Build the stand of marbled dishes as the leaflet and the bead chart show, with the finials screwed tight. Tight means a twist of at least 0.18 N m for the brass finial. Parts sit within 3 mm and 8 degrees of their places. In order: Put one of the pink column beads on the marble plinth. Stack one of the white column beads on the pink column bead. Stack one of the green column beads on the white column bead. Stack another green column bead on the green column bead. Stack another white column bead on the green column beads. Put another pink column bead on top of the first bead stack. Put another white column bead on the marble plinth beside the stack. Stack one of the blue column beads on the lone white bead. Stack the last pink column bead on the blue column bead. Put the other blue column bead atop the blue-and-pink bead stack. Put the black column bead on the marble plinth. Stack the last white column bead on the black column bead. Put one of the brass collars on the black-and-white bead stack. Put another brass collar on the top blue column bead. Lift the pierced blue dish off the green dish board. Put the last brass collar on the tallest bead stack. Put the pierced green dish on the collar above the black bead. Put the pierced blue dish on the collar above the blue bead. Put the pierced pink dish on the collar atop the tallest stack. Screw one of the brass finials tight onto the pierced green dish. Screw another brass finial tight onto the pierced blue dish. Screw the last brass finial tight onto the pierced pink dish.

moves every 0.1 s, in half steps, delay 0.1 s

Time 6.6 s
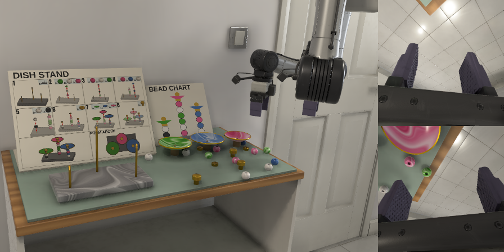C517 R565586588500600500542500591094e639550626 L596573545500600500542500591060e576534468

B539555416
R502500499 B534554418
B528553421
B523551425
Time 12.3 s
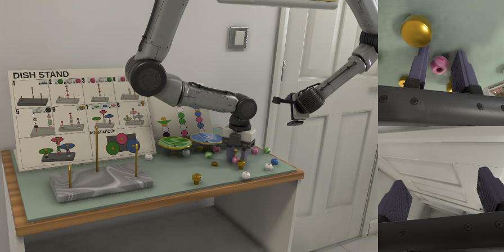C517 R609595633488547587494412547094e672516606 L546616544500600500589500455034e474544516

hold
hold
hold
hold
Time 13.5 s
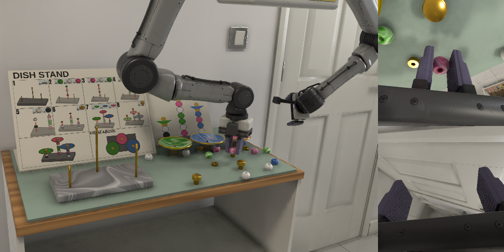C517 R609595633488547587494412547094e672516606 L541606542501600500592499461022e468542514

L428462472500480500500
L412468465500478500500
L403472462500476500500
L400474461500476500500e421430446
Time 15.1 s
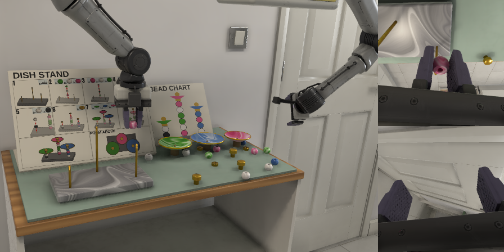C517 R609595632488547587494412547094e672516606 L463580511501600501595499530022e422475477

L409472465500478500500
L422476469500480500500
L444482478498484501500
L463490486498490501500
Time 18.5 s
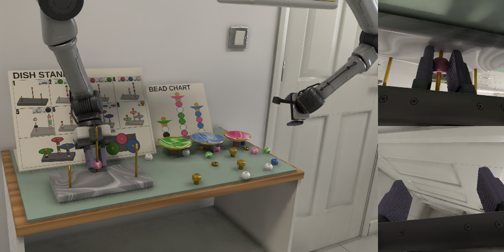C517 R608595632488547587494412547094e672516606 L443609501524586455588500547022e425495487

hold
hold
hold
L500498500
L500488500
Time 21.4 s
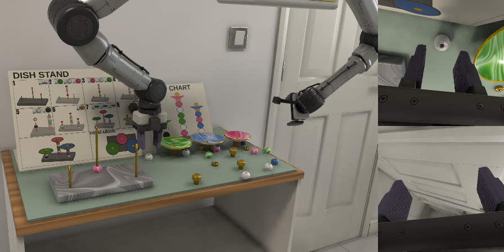C517 R609594633488547587494412547094e672516606 L475606541500600500588500547041e432510492

hold
L500500500
L500508500
L500520500
L501536502
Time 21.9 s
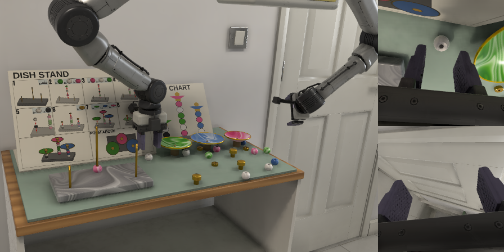C517 R608595632488547587494412547094e672516606 L475607541500600500588500547041e432510493

L501546502
L501540502
L498528501
hold
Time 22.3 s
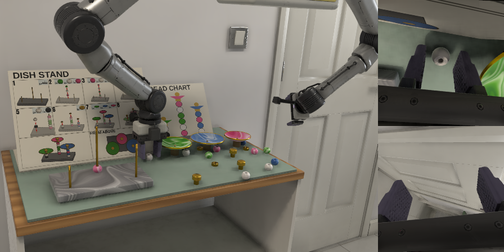C517 R609595633488547587494412547094e672516606 L475615541501600500588499547041e435515494

L498504501
L500500500
L500500500500500500460
hold
hold
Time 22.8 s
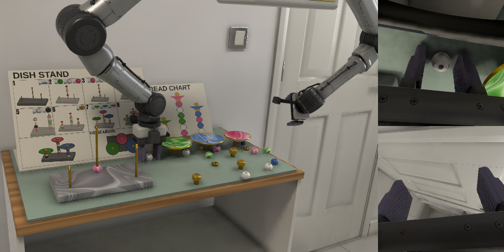C517 R609595632488547587494412547094e672516606 L475616541500600500588499547041e436516495

hold
hold
hold
L500494500
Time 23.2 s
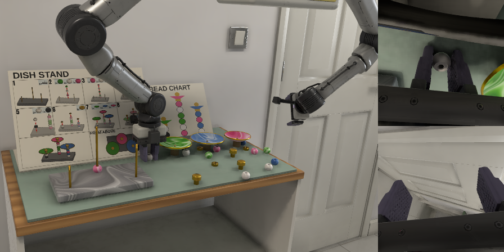C517 R609595632488547587494412547094e672516606 L475616541501600500588499547024e436516495

L498482501
L490462492
L479440478e467448478
L466426460e460426466
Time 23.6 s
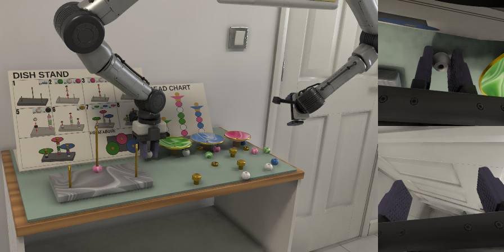C517 R609594633488547587494412547094e672516606 L474613541500600500588500547024e434513493

L455420448e459412457
L452422438e461402453
L450426435
L447430434
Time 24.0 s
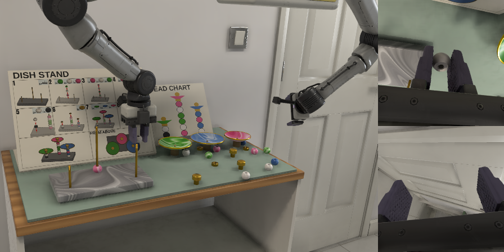C517 R609595632488547587494412547094e672516606 L466597531500600500588500547024e426496485

L448432431
L446430430
L446428430
L448436431
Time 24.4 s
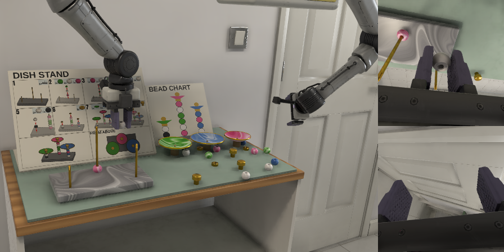C517 R609595632488547587494412547094e672516606 L455582517500600500588500547024e422472477

L450452435
L458476448
L472500466
L485514483
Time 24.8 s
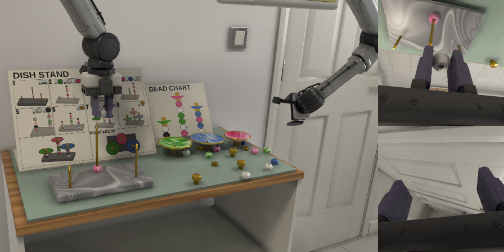C517 R608595632488547587494412547094e672516606 L445571503501600500588499547024e422453474

hold
hold
hold
L500512500
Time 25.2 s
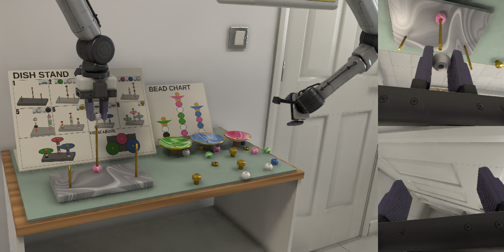C517 R609595632488547587494412547094e672516606 L443573501501600500588499547024e422453474

L500524500
L500532500
L498532501
L498532501
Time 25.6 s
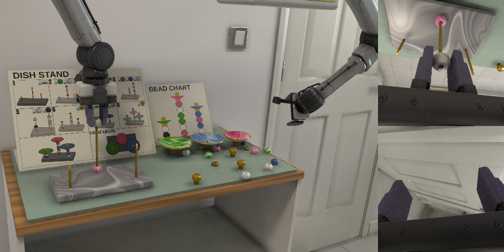C517 R609595632488547587494412547094e672516606 L443578501501600500588499547024e421457474

L501532502497500499500
L498528501484500493500
L498524501473500486500
L500520500468500482500
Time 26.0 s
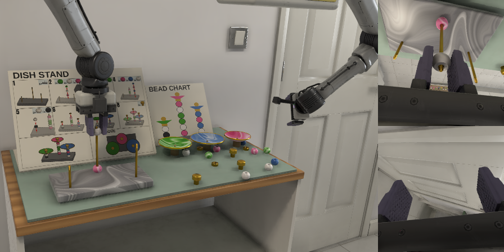C517 R609595632488547587494412547094e672516606 L443584501504600493588500547024e421464475

L500520500469500484500
L500520500466500484500
L500520500466500484500
L501518502468500482500
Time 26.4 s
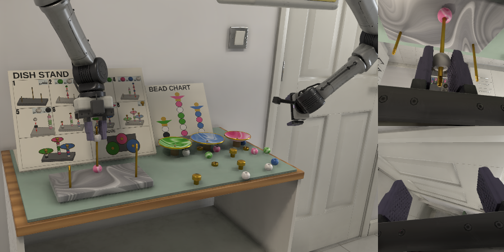C517 R609595632488547587494412547094e672516606 L443588501516594469588500547024e421472478

L501520502468500482500
L502526503475500487500
L502536503483500492500
L501552502
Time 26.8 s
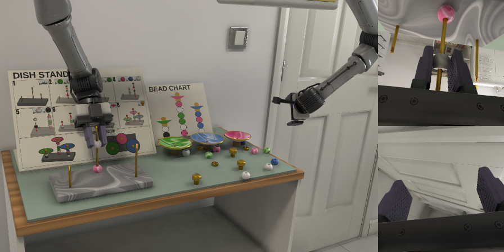C517 R608595632488547587494412547094e672516606 L443593500525584451588500547024e422483482

L500562500
L500554500e510540520
L500538500
L498520501
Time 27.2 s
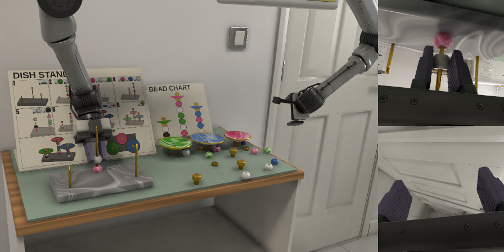C517 R609594632488547587494412547094e672516606 L443604500526582450588500547024e425493486

hold
L500500500
hold
L500498500500500500516
hold
L500500500
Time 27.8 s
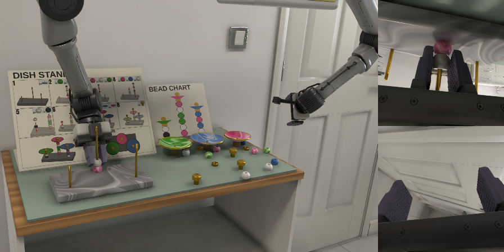C517 R609595632488547587494412547094e672516606 L443606500526582450588500547024e425495487

hold
hold
hold
L500498500
L500488500
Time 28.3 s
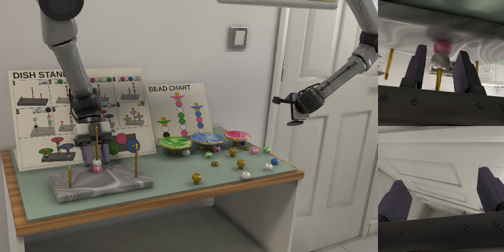C517 R609595632488547587494412547094e672516606 L443606501526582450588500547040e425495487

L500470500
L497444499
L500420500
L500402500
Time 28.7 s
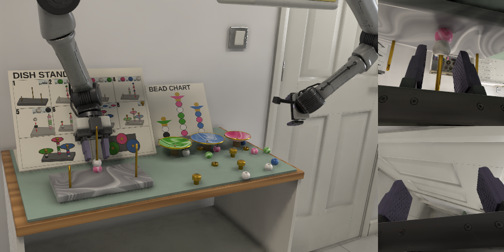C517 R609595633488547587494412547094e672516606 L443600500526582450588500547040e424490485

L499394503
L498392501
L502402503499500498504
L519440512504500500500
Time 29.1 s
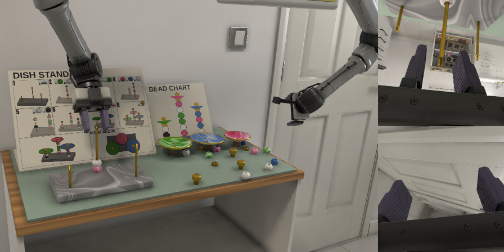C517 R609595633488547587494412547094e672516606 L443578501526583450588501547040e421473480

L539484525508502502500
L565518540512506504500
L581534551515508505504
L591540554518508505497
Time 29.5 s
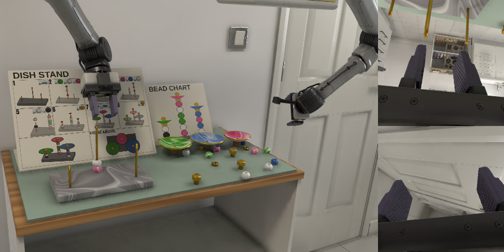C517 R608595632488547587494412547094e672516606 L450572505523586454589500545044e420470479

L591540551518508505500
L594540552519508507500
L595538554520508506500e521588534
L593540555520508506500
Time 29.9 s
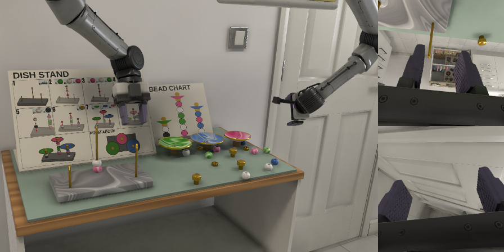C517 R608595632488547587494412547094e672516606 L469581516517592464592499539043e423487484

L590542557519508507500
L591544554518508505500
L589542555518508505500
L587542556519508507500
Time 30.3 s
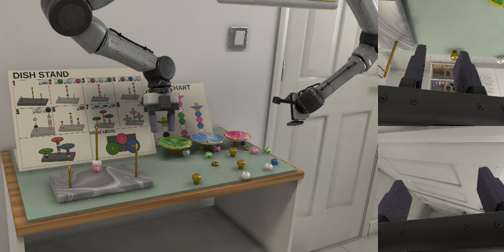C517 R609595632488547587494412547094e672516606 L488589528511596476594498533041e430506491

L589542555520508506500
L591542554520508506500
L589540555519508507500e570574544
L582538552516506507500e568564545
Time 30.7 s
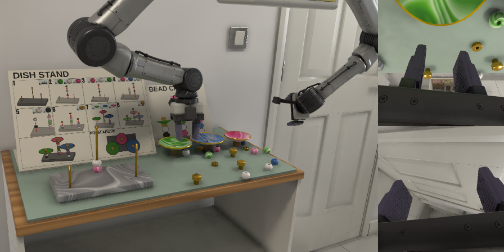C517 R609595632488547587494412547094e672516606 L507598540505599489596498528041e444525499

L574534546515506505500e564552538
L553524533511506503500
L534514521508504502500
L514506510
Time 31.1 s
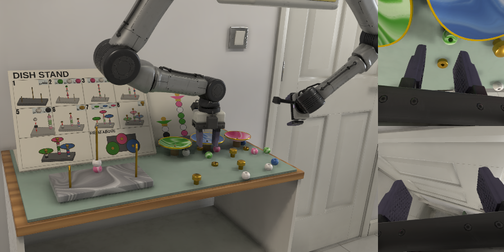C517 R609594632488547587494412547094e672516606 L522605549501600499597499523041e456536507

hold
hold
L500508500
L498518501
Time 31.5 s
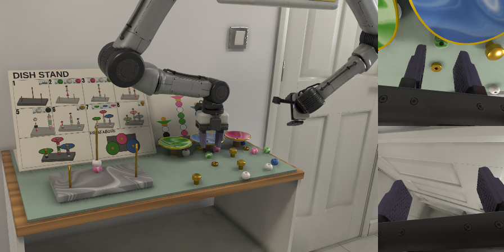C517 R608595632488547587494412547094e672516606 L524606550501600501597499523041e458537508

L497536502
L495546503
L497540502
L498526501
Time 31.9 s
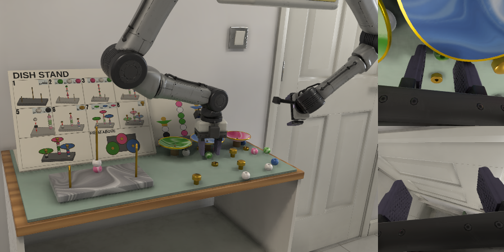C517 R609595632488547587494412547094e672516606 L523613551501600500597499523041e460538508

L500514500
L500504500
hold
L498500501500500500460
L500500500
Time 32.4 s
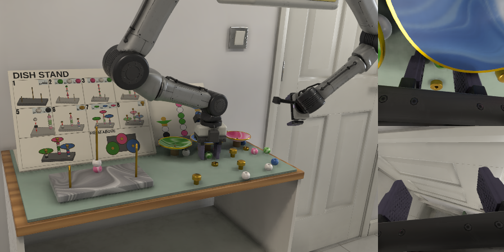C517 R609595632488547587494412547094e672516606 L523616551501600501597499523041e461539508

hold
hold
hold
hold
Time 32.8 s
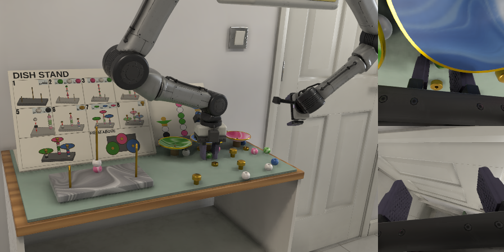C517 R609595632488547587494412547094e672516606 L523616551501600501597499523024e461539508

hold
hold
L500498500
L500488500
L499474498
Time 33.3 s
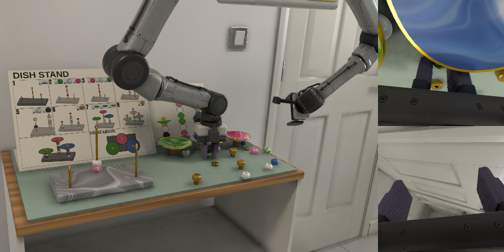C517 R609595632488547587494412547094e672516606 L523616551501600501597499523022e461539508

L500450500e482490502
L498428501e475486502
L488416496e468480494
L472418482498498501500e461472479
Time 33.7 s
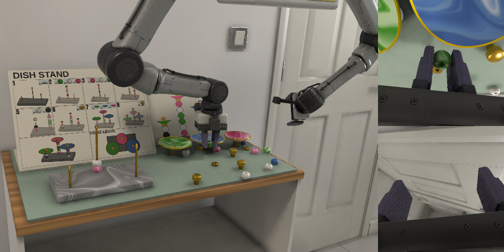C517 R609595633488547587494412547094e672516606 L523604551501600501597499523022e458537508

L447438465498494501500e445456461
L424460451500492500500e434440447
L409472441500492500500e427426437
L408474440500492500500e430416438
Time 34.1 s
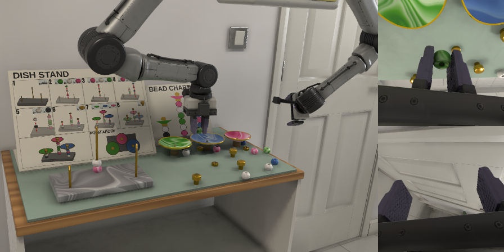C517 R609595632488547587494412547094e672516606 L511592543501600500596499527022e447528501

L408474440500490500500e435408442
L406474441500490500500
L405474439500492500500
L407474438500492500500
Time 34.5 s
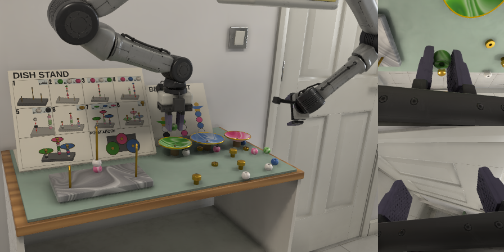C517 R609595632488547587494412547094e672516606 L492587531501600500594499533022e433509488

L408474440500492500500
L408474440500492500500
L406474441500492500500
L408474444500492500500
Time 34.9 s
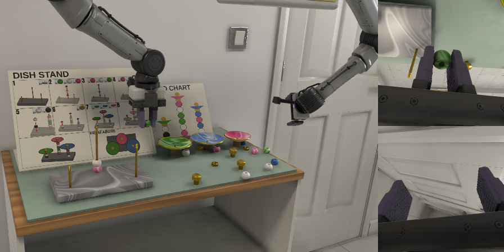C517 R609595632488547587494412547094e672516606 L472581518501600501592499538022e425486479

L408474444498490501500
L409476446498490501500
L414478450500492500500
L425480455500494500500
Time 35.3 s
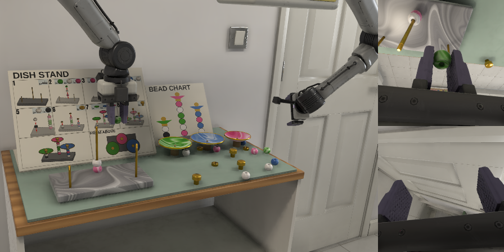C517 R609595632488547587494412547094e672516606 L453576506500600500590500544022e421464475

L447484465500496500500
L467490478
L485496491501498502500
hold
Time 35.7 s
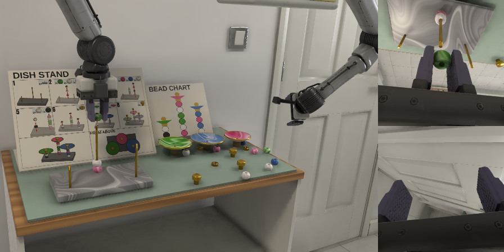C517 R609595632488547587494412547094e672516606 L443573500501600500588499547022e421453474

L501500502500500500500
L501500502
hold
L500502500
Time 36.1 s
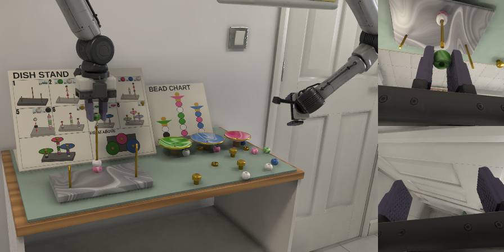C517 R609595633488547587494412547094e672516606 L443573500500600501588499547022e421453474

L502512499
L503524501
L503532501
L503536501
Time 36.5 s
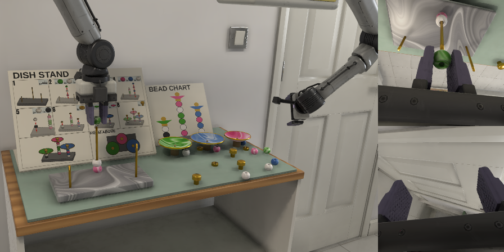C517 R609595632488547587494412547094e672516606 L443576500500600501588499547022e421455474

L503534501493500497500
L500532500487500494500
L500528500479500489500
L499522498470500486500
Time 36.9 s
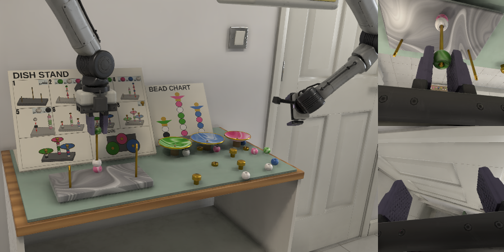C517 R609595632488547587494412547094e672516606 L444584500503600495588500547022e421463475

L502518499465500482500
L502520499465500482500
L502520499465500482500
L502520499465500482500
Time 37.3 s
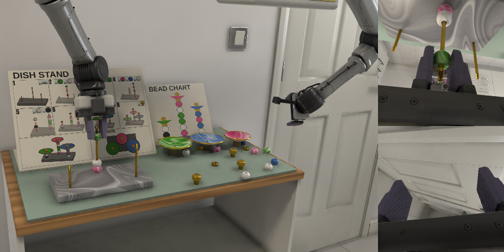C517 R608595632488547587494412547094e672516606 L444587500514595473588500547022e421471477

L500520500465500482500
L500522500468500482500e503556531
L500534500478500488500
L500546500490500495500
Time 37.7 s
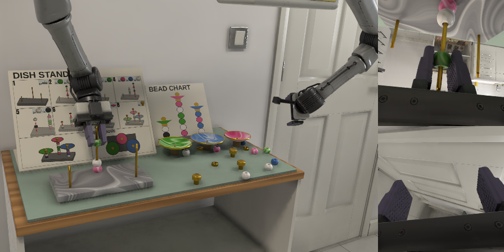C517 R608595632488547587494412547094e672516606 L444591500528581449588500547022e422483482

L500546500
L500536500
L500520500500500500500
L501508502
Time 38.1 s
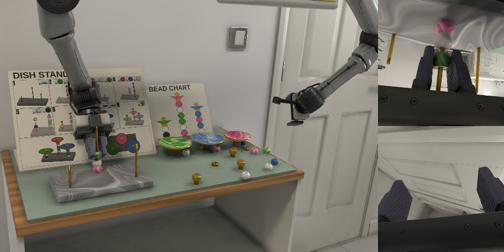C517 R609595632488547587494412547094e672516606 L444600499529580447588500547022e424491485

hold
hold
L500500500500500500518
hold
hold
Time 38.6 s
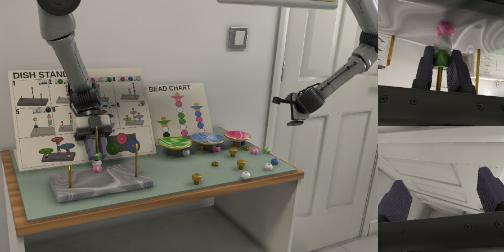C517 R608595632488547587494412547094e672516606 L444600499529579446588500547022e424492486

hold
hold
hold
L500498500
L500488500
